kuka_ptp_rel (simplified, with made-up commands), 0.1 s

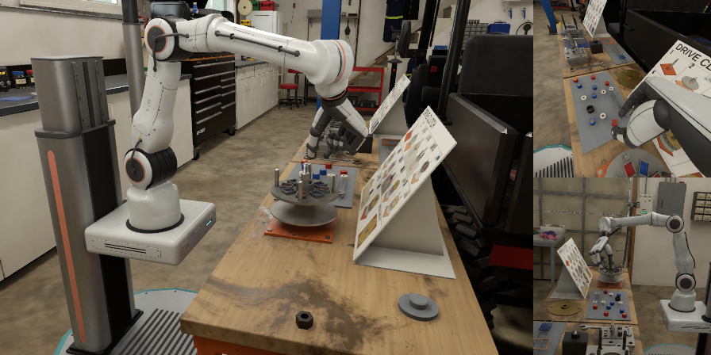R joints 14 11 90 7 101 -87, 541 43 141, -38 22 -90, 69 72 -11, 14, tips 22 41 176, 22 90 178, 9 62 106, -14 57 94, -31 56 85. Torso joints 317. Base. Camera 647 -954 419, -23 91 -33, 97 25 1

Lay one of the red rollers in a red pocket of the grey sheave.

PTP_REL {A1 -0.61, A2 2.48, A3 -1.66, A4 -0.76, A5 2.90, A6 -4.06}
GRIP(3.1)
SET_thumb({thumb_x -0.9, thumb_y -10.7, thumb_z 3.9})
SET_index({index_x -1.9, index_y 14.1, index_z 3.8})
SET_middle({middle_x -0.2, middle_y 0.0, middle_z 3.0})
SET_ring({ring_x 0.0, ring_y -0.9, ring_z 3.9})
SET_little({little_x -0.2, little_y -0.1, little_z 3.0})
